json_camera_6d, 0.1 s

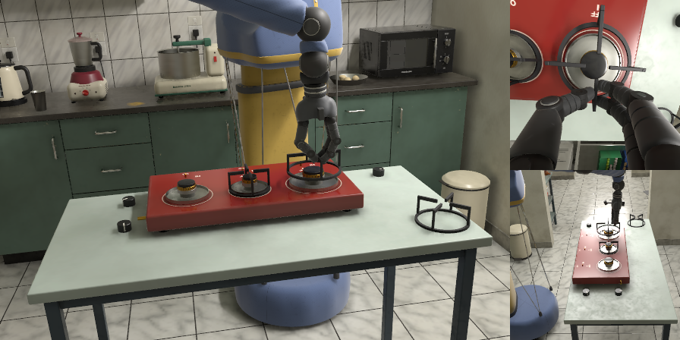R 177 -41 1455, 9 90 43, 98 -16 14, 0, tips 0 -11 176, 15 12 178, -15 11 177. Base. Camera 632, -5 -94 -34
{"arm": {"position": [0.177, -0.041, 1.455], "rotation": [-0.191, -0.408, 0.893, 0.977, -0.163, 0.135], "gripper": 0.000, "thumb": [0.000, -0.011, 0.176], "index": [0.015, 0.012, 0.178], "middle": [-0.015, 0.011, 0.177]}, "base": [0.000, 0.000, 0.000]}

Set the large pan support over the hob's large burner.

{"arm": {"position": [0.177, -0.028, 1.459], "rotation": [-0.191, -0.411, 0.891, 0.977, -0.167, 0.133], "gripper": 0.000, "thumb": [0.000, 0.015, 0.161], "index": [0.015, -0.011, 0.166], "middle": [-0.015, -0.011, 0.167]}, "base": [0.000, 0.000, 0.000]}
